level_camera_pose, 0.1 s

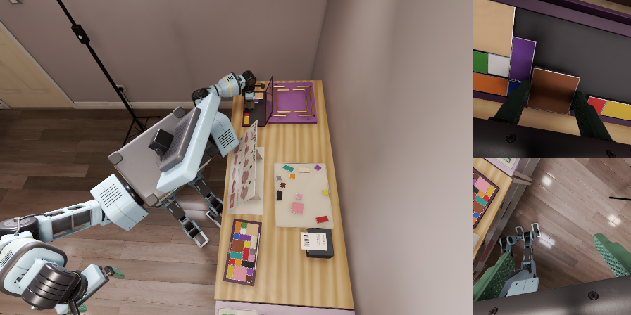R -438 780 42, 0 100 0, -73 0 -69, 110. L -8 1269 1157, -1 100 -1, -6 -1 -100, 58. Base. Camera 1310, -6 86 51, 100 7 0
R391695261500600500427500431110 L498817539499600499494499400058 B500500500

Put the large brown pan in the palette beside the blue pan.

L498818539500600500494500400054
